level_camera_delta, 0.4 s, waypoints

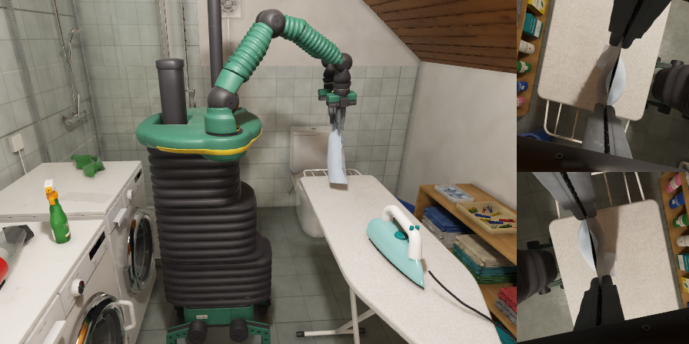R 343 350 1351, 9 99 14, 99 -10 7, 2. L 336 349 1453, 12 98 -13, -99 11 -7, 2. Base. Camera 1524, 0 38 92, 100 0 0

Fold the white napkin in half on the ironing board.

R567497505501500495498 L567496506501500495498 B500500500
